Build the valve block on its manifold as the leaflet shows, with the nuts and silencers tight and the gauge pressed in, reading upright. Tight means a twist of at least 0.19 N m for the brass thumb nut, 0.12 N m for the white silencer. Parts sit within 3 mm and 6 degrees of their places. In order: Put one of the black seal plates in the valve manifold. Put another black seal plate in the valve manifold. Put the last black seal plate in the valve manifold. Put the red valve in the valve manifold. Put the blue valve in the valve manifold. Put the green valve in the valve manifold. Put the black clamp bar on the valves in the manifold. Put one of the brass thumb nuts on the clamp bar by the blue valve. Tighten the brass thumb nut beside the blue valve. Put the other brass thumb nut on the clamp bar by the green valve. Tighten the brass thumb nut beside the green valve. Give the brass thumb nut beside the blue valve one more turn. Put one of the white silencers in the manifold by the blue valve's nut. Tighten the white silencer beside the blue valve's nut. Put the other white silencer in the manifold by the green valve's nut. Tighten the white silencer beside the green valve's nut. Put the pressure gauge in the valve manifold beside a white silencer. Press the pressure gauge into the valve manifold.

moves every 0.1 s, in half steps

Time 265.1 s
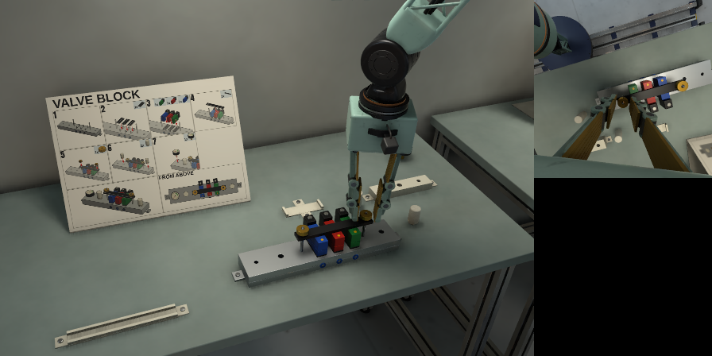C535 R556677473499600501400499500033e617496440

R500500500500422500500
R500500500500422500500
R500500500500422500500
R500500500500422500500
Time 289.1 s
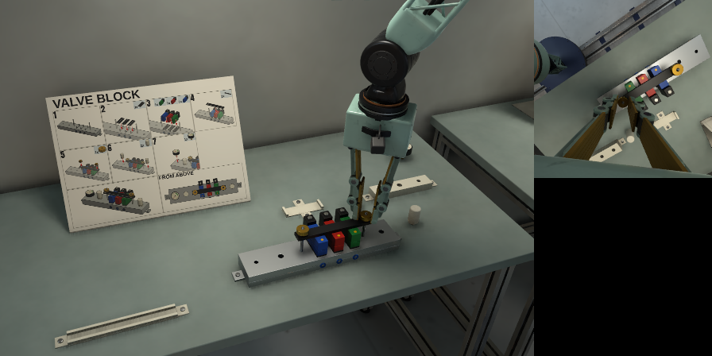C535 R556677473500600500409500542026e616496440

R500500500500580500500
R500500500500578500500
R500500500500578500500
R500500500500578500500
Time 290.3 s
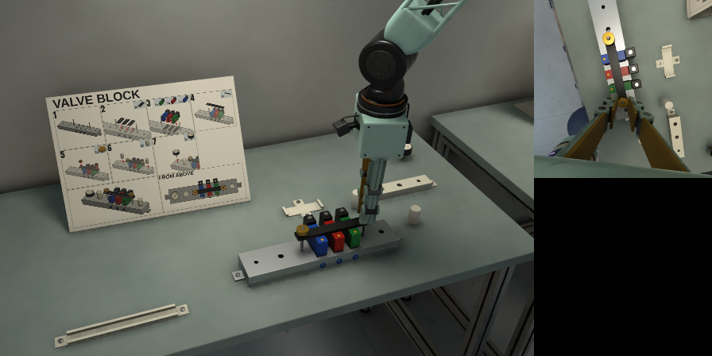C535 R556677473501600500501500600024e616497440

R500500500500560500500
R500500500501526501500
hold
R500500500500502500500
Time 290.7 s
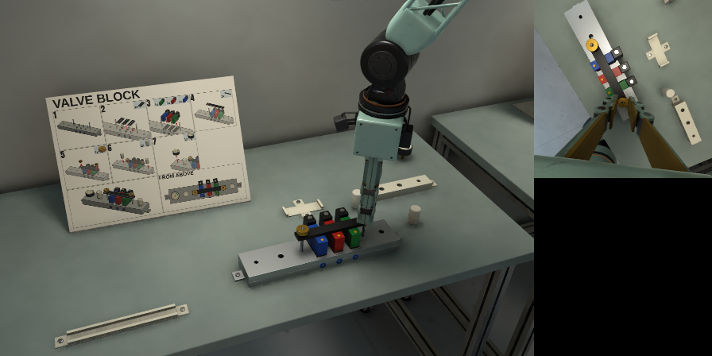C535 R556677473500600500527500596025e616496440

hold
R499500501500500500510
R500500500500500500508
hold
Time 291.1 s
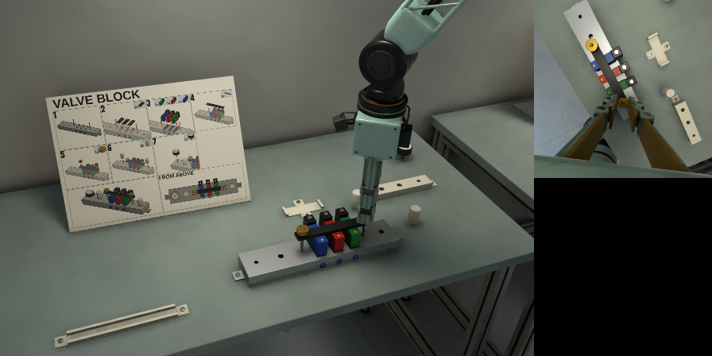C535 R556677473501600500528500596030e616497440

hold
hold
hold
R500492500
R499484501
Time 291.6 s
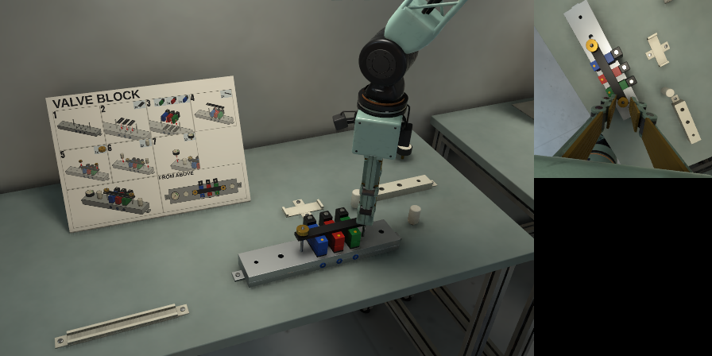C535 R556676473501600500528500596033e616496440

R493470499500494500500
R484460496500486500503
R479464490500476500500
R472478489500468500500
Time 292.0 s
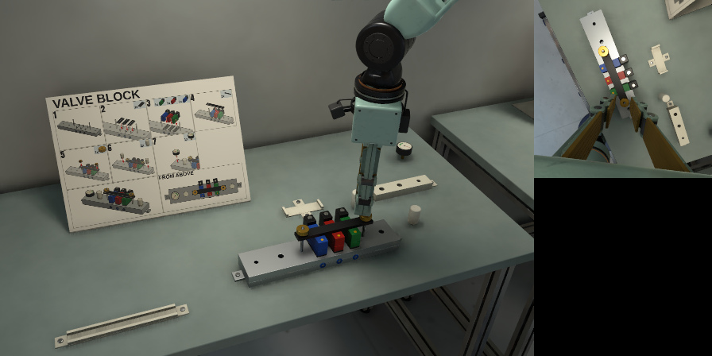C535 R552669472500600500515500599036e620494437

R465490487499464499500
R465496487499462499500
R463502489500462500500
R465504487499464501500
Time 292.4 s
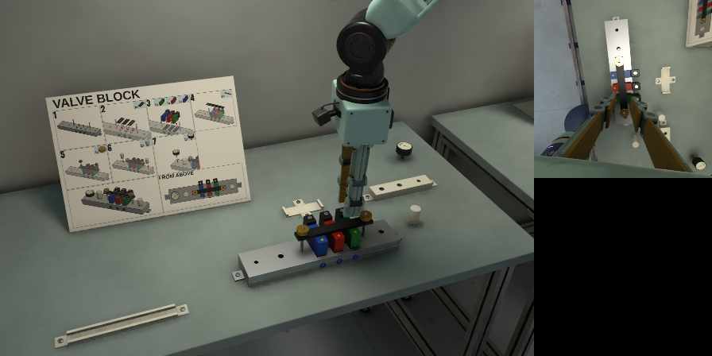C535 R545668470501600500489500599036e616495436

R465504487499464501500
R466502489499464501500
R465502487499462501500
R462504487500462503500
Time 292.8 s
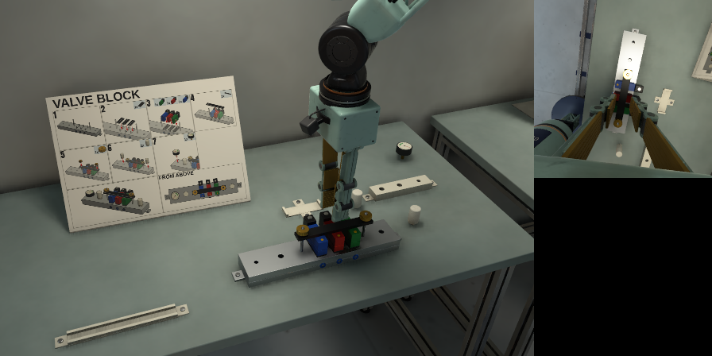C535 R536668467501600500458500591036e611498435

R463504486500464503500
R465500487499464501500
R463502489499464501500
R465504487499464501500
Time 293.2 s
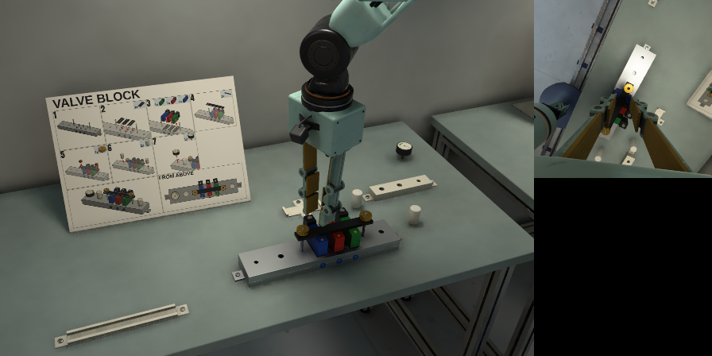C535 R528669464501600500435501576036e606500434

R467504487500466503500
R470506490500470503500
R475516492500476503500
R483530494499484501500
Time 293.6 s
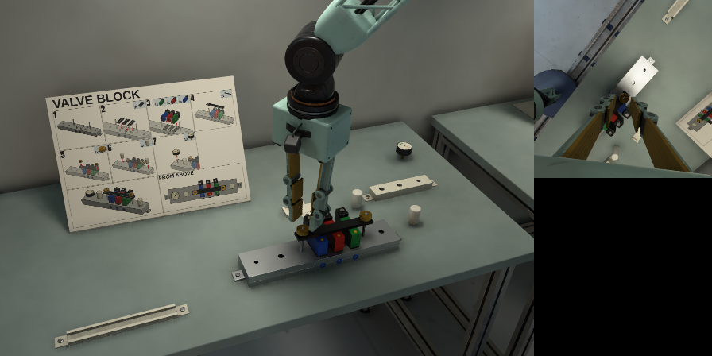C535 R522672462501600500420500560036e601503433

R493532496499492501500
R499526499
R500516500
R499508501
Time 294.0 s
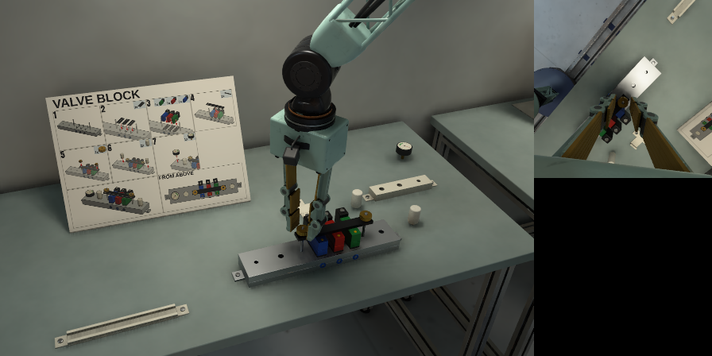C535 R522677461500600500419500558036e597505435

R500502500
hold
hold
hold
R500500500500464500497
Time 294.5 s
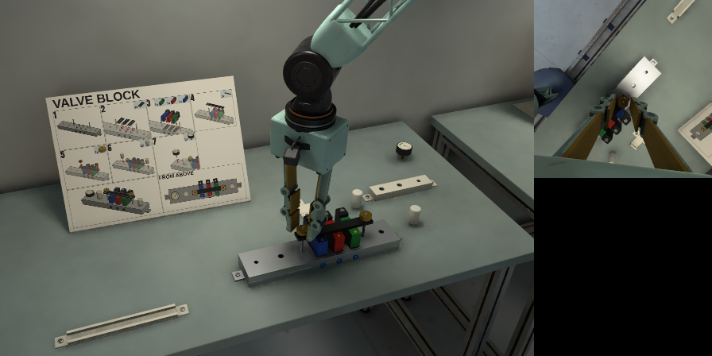C535 R522677461500600500417500556036e597505435

R500500500500430500500
R500500500500418500500
R500500500500420500500
R500500500500420500500
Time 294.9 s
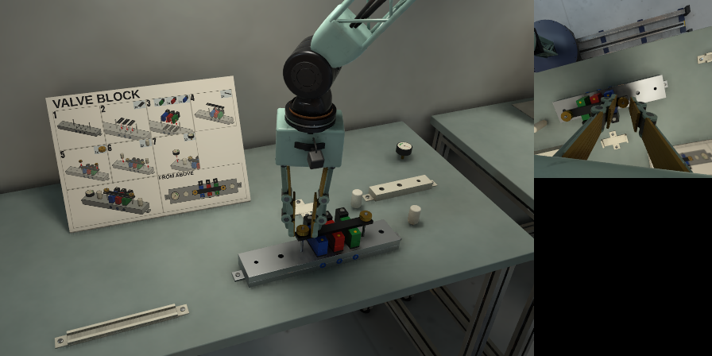C535 R522677461500600500400500497033e597505435

R500500500500418500500
R500500500500418500500
R500500500500420500500
R500500500500420500500
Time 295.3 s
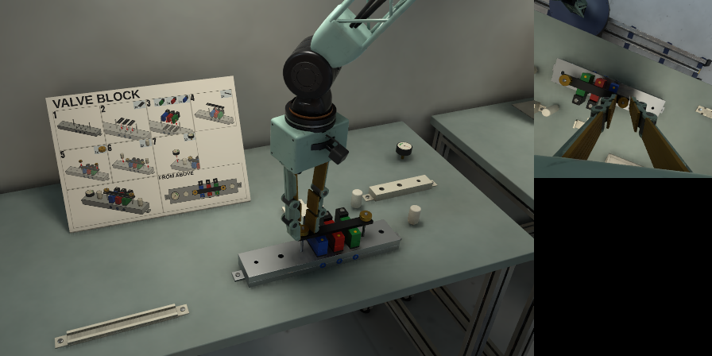C535 R522677461500600500421500439033e597505435

R500500500500420500500
R500500500500420500500
R500500500500418500500
R500500500500418500500
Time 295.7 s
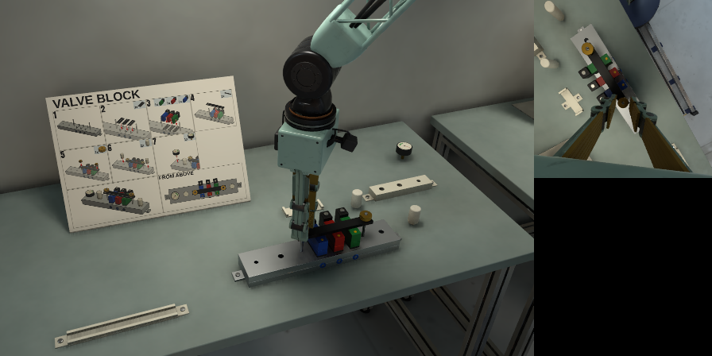C535 R522677461500600500472500404033e597505435

R500500500500420500500
R500500500500420500500
R500500500500420500500
R500500500500420500500
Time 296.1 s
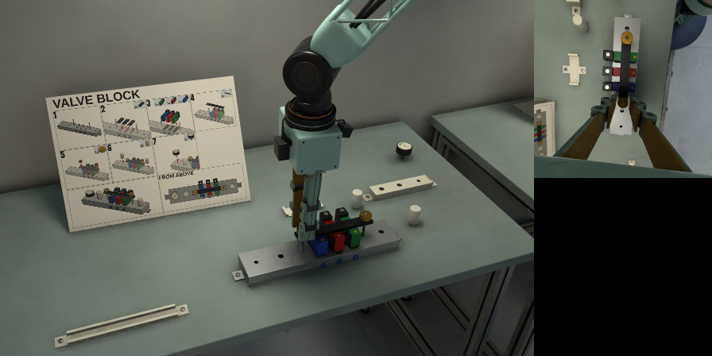C535 R522677461500600500533500406033e597505435

R500500500500420500500
R500500500500418500500
R500500500500418500500
R500500500500420500500
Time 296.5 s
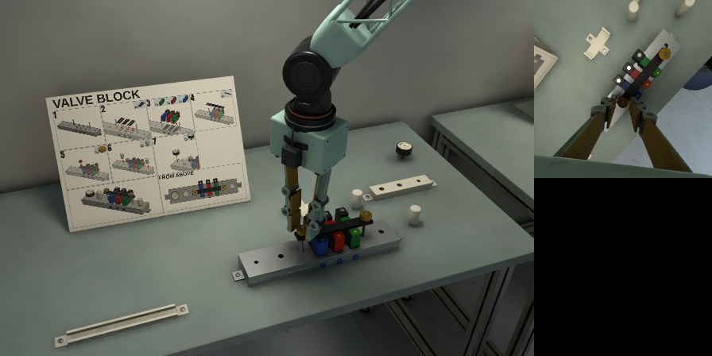C535 R522677461500600500578500437033e597506435

R500500500500420500500
R501500501500420500500
R501500501500420500500
R500500500500418500500
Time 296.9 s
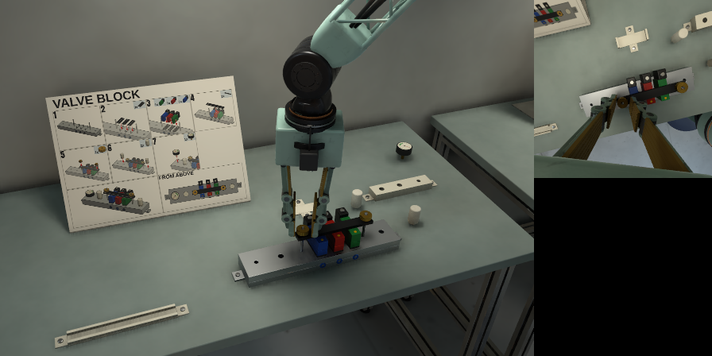C535 R522677461500600500600500502033e597505435

R499500499500418500500
R500500500500420500500
R500500500500420500500
R500500500500420500500
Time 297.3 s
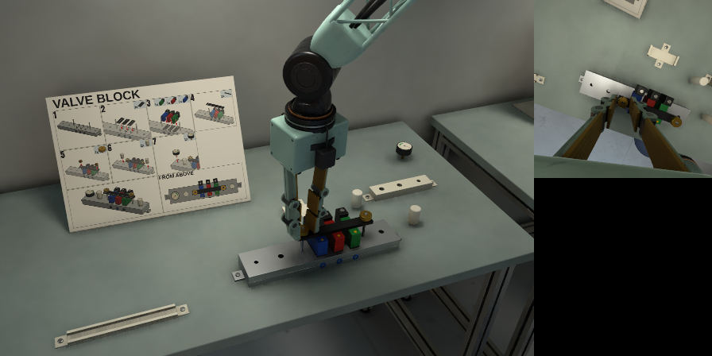C535 R522677461500600500580500560033e597505434

R500500500500428500500
R500500500500456500500
hold
hold
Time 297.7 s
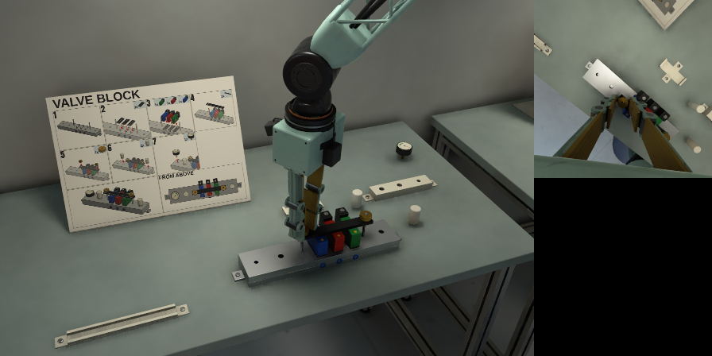C535 R522677461500600500560500580033e597505434

R501500501500502500467
hold
R500500500
hold
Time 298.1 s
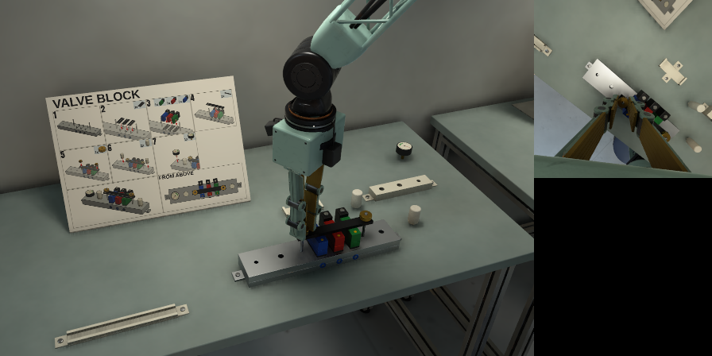C535 R522677461500600500561500579025e597505434

hold
hold
R501500501500508500500
R501500501500538500500
R499500501500568500500
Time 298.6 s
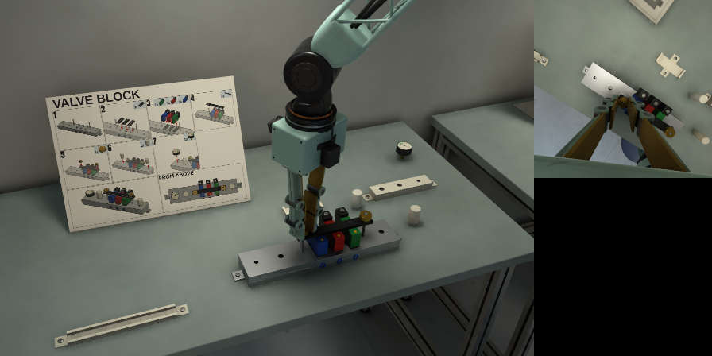C535 R522677461500600500575500566024e597505435

R499500501500580500500
R501500501500582500500
R501500501500584500500
R501500501500586500500
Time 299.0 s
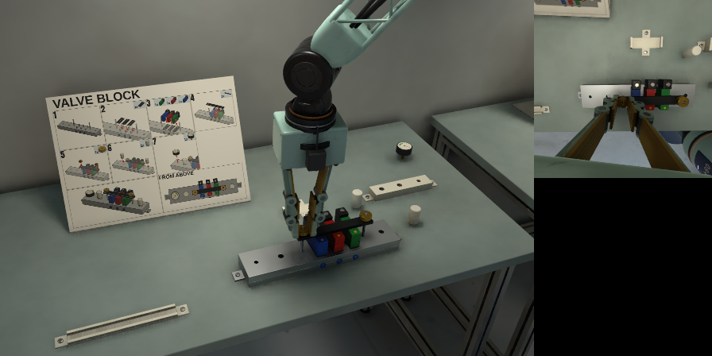C535 R522677461500600500599500511023e597505435

R501498501500586500500
R501500501500584500500
R500500500501584499500
R500500500500584497500
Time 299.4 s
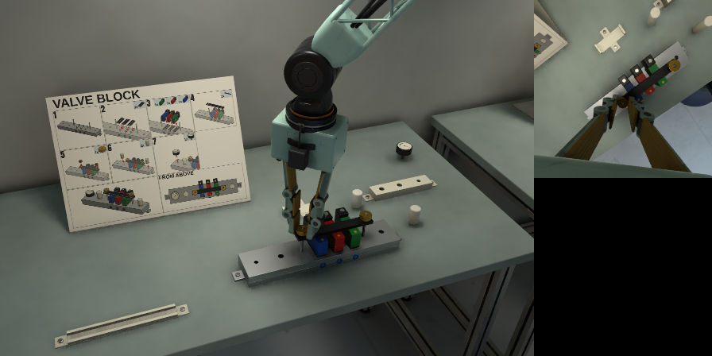C535 R522677461500600500586500450025e597505435

R500500500500584500500
R500500500500582500500
R499500499500582500500
R500500500499584499500
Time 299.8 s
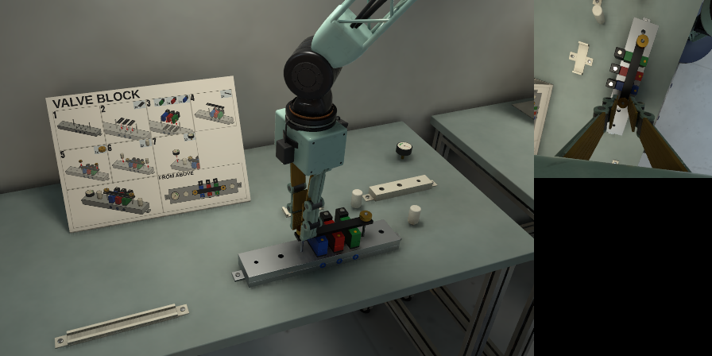C535 R522677461500600500548500412026e597505434

R500500500500582500500
R500500500500582500500
R500500500500582500500
R500500500500580500500
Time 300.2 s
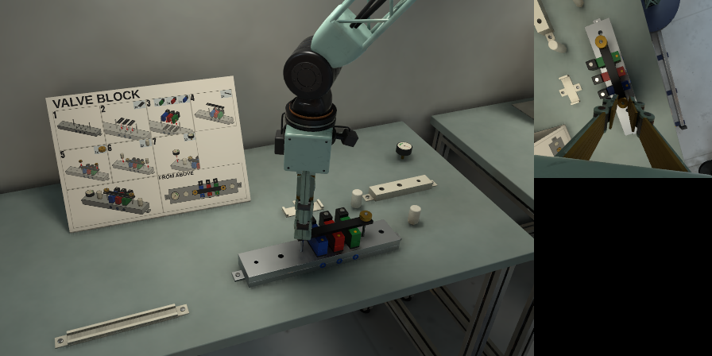C535 R522677461500600500479500402025e597505435

R500500500500582500500
R500500500500584500500
R499500501500582500500
R499500501500580500500
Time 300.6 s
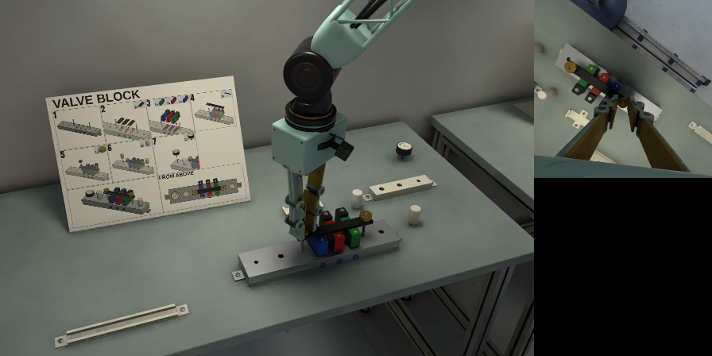C535 R522677461500600500426500432025e597505434

R501500501500582500500
R501500501500584500500
R500500500500584500500
R500500500500582500500
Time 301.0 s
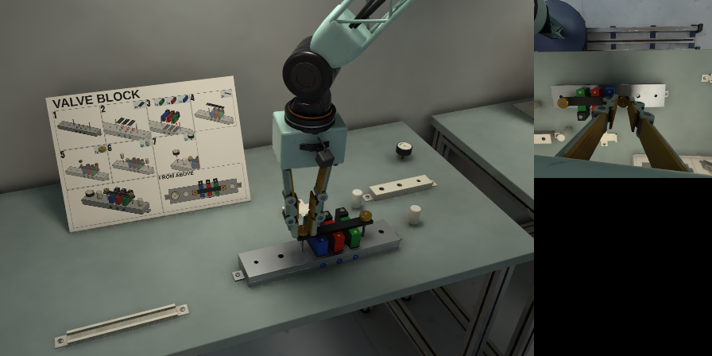C535 R522677461500600500401500489024e597506435

R501500499500582500500
R500500500500582500500
R500500500500582500500
R501500501501582501500
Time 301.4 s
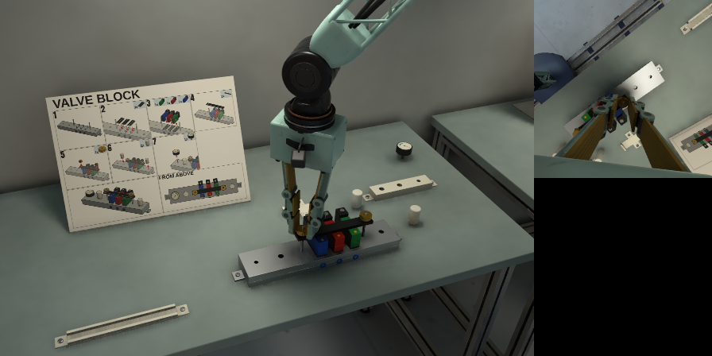C535 R522677461500600500413500549025e597506435

R500500500501582501500
R500500500500582500500
R500500500499582499500
R500500500500582500500
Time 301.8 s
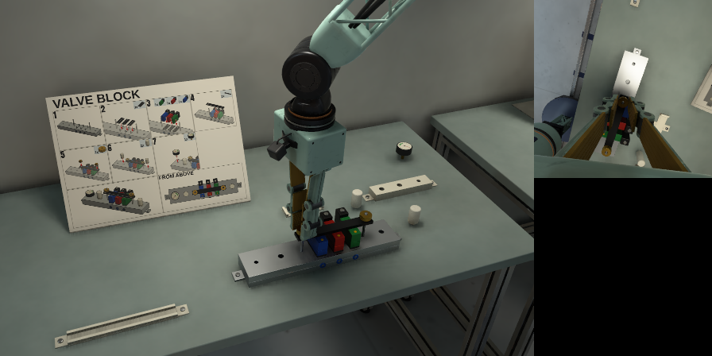C535 R522677461501600500458500591026e597506435

R500500500501560501500
R500500500500528500500
hold
hold
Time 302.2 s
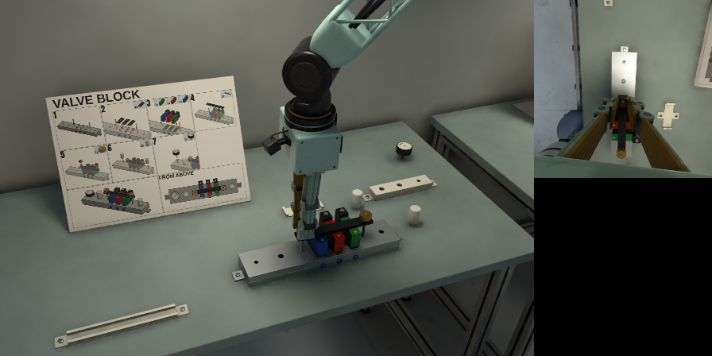C535 R522677461501600500477500597024e597506435

R500500500501532501500
R500500500501566501500
R500498500500558500500
R499498501499526499500
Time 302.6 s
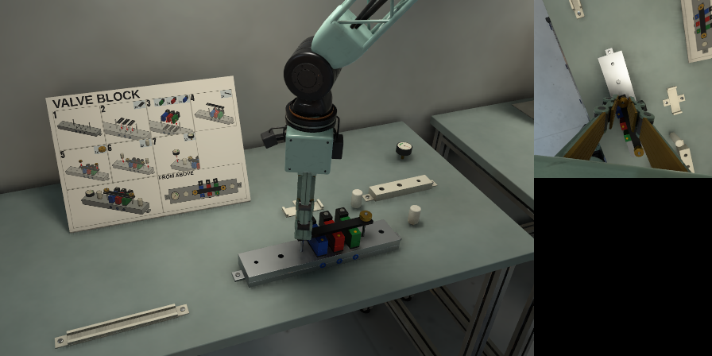C535 R522677461500600500512500599025e597505434

hold
hold
R500500500501502501510
R500500500501502501508
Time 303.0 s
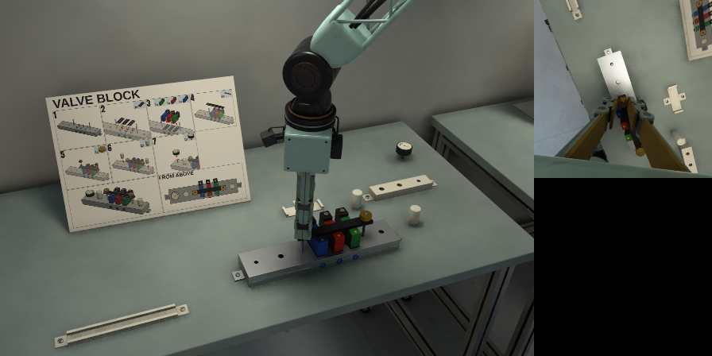C535 R522677461500600500513500599025e597506435

hold
hold
hold
hold
R500492500
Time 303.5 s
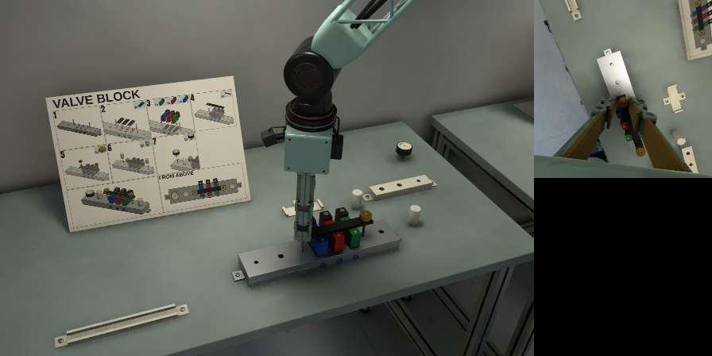C535 R522677461500600500513500599033e597505434

R501484501
R503468506500494503500
R507458510501488504512
R514460517506480508500
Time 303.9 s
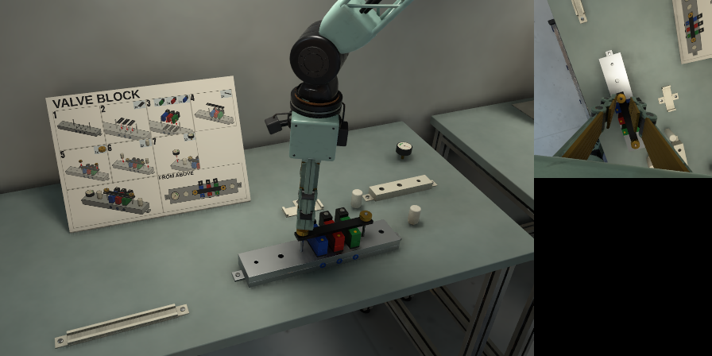C535 R523670462498600501509499600033e602502433

R518474524509474511500
R521488530511470514500
R523494531511468514500
R523498531511468514500
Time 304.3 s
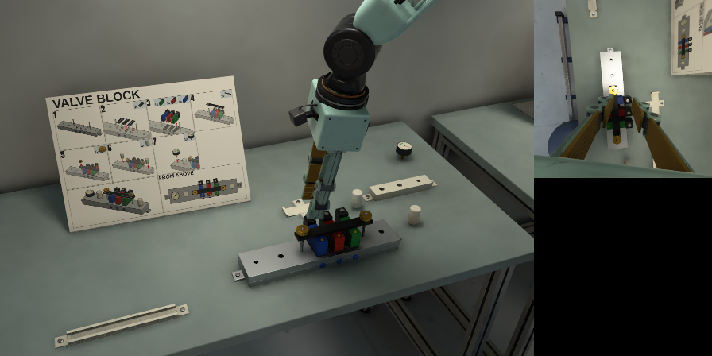C535 R527667468487599506487492599045e612497433

R523502531513468513500
R524502532516468510500
R524502532517468508500
R526504531516466507500
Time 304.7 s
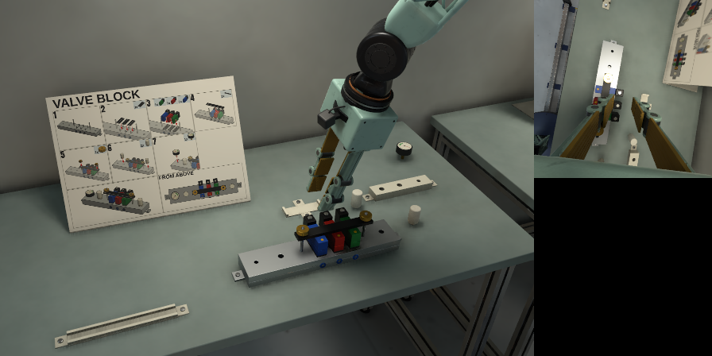C535 R533668476475596512461479590045e619494434

R526502534516466504500
R526502534516468501500
R526502534516468499500
R528504534514466494500
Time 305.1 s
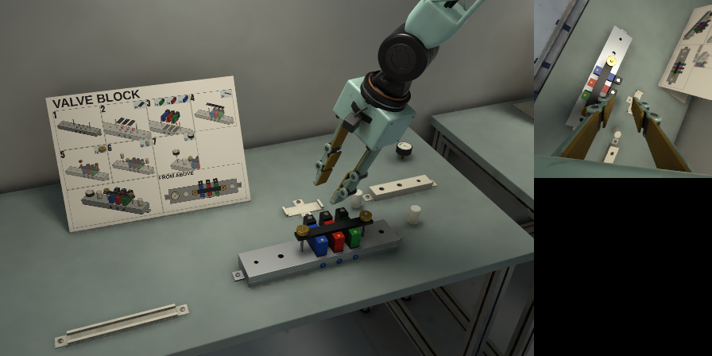C535 R538668484470594516440469574045e623492437

R527504535514466491500
R527504535511466489500
R527504535508468486500
R526504534506468486500
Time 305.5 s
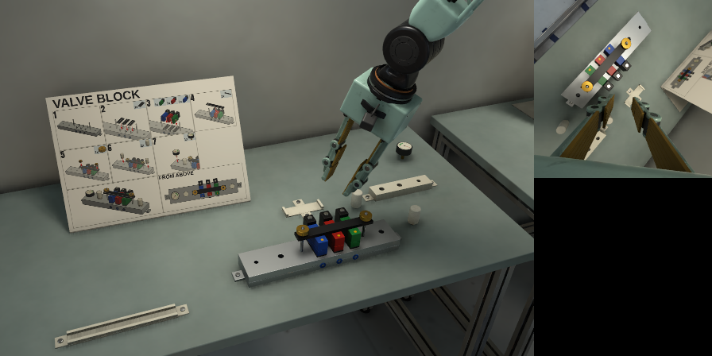C535 R544669490473595515423469555045e625493440

R524504532503468483500
R527502532501468482500
R524502532501468482500
R526504531499468482500
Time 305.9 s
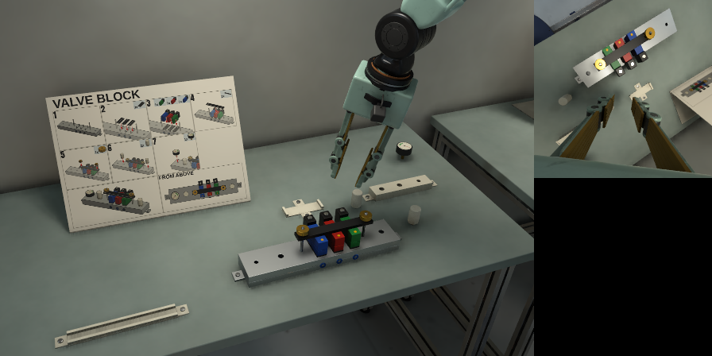C535 R550669498482598510407480530045e625494446

R523506531497470480500
R524508530496470482500
R521510527496470482500
R520514525496474484500
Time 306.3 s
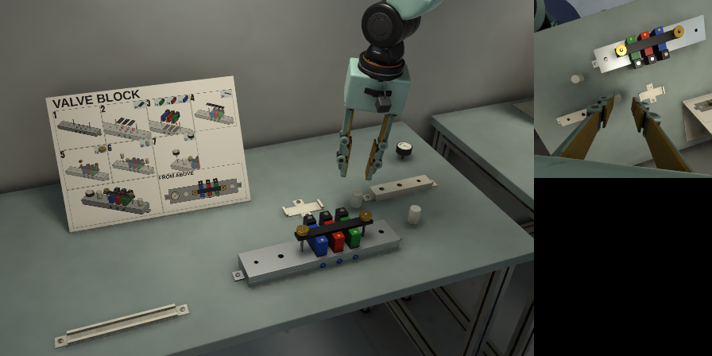C535 R555671504494600503401494508045e622498452

R516518521494478486500
R513522516496484490500
R507526510497490494500
R503518503500496497500
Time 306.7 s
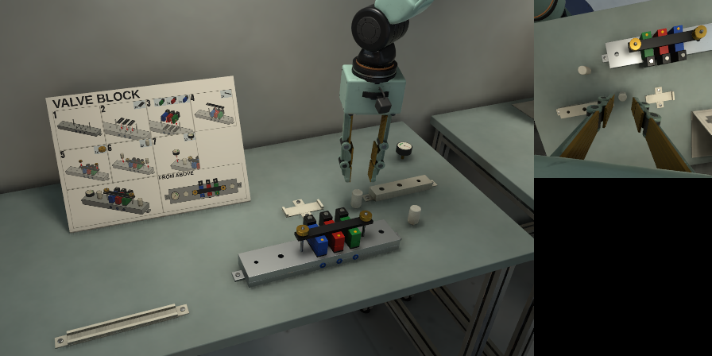C535 R557676507500600499400500497045e617502459

R501508501
R501504499
R500502500
hold
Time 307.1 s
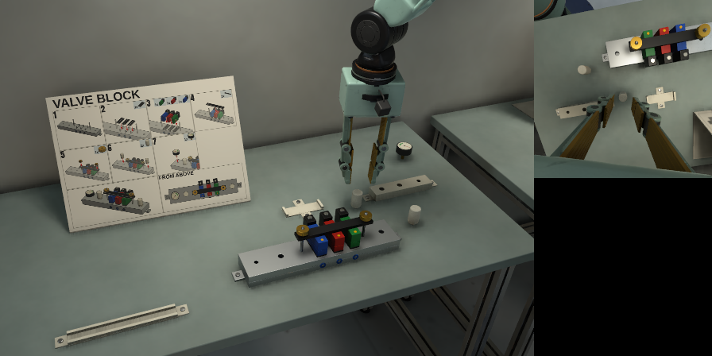C535 R557677507500600500400500497045e616502459

hold
hold
R500504500
R500510500
R500520500
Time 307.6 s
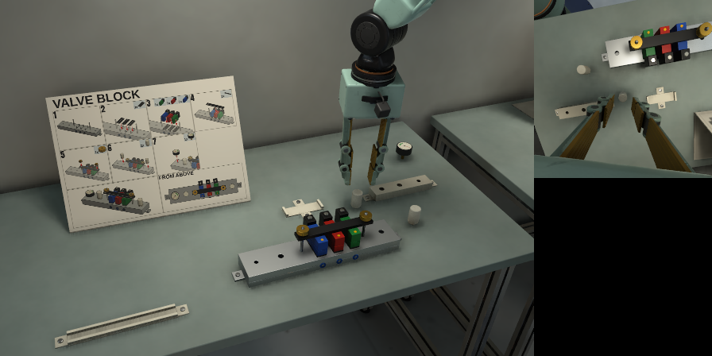C535 R557678507500600500400500497045e616503459

R500526500
R500532500
R500534500
R500530500
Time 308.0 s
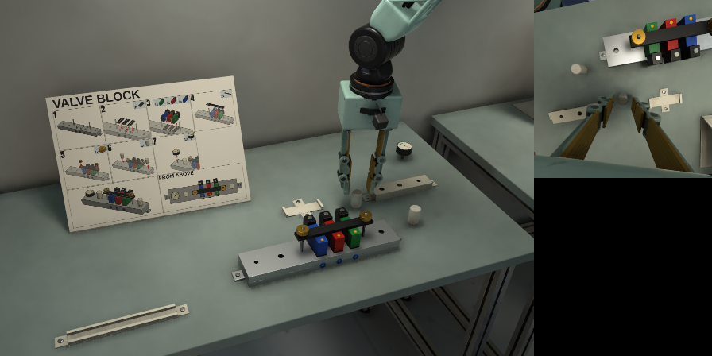C535 R557684507500600500400500497045e612506462

R500522500
R500512500501500501500
R500508500
hold
